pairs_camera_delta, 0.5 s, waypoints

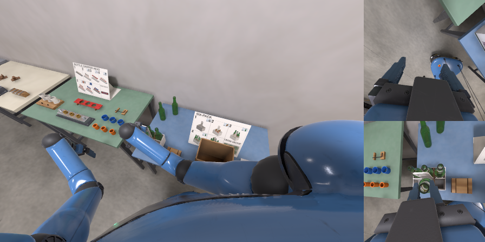R -252 52 775, -3 3 100, 98 18 2, 28. L -599 226 747, 0 59 80, 96 -23 17, 94. Base. Head -16 54. Camera 988, 0 -59 -80

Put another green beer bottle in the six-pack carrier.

R: position x=+1 y=+7 z=+10 rotation rx=+0.0 ry=+0.8 rz=-0.6 grip=-28 | L: position x=+0 y=+0 z=+0 | base forward=+0 left=+0 turn_left=+0.0
